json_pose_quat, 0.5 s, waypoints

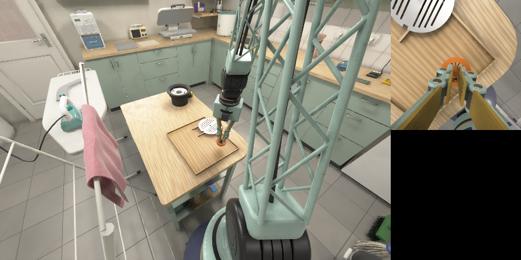R 424 -237 99, 0 0 -100, -78 -62 0, 10. Camera 49 167 687, 60 -37 -71, -53 -85 0
{"arm": {"position": [0.424, -0.237, 0.099], "rotation": [0.001, 0.901, -0.434, 0.001], "gripper": 0.010}}

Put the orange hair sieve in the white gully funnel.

{"arm": {"position": [0.620, -0.246, 0.135], "gripper": 0.000}}
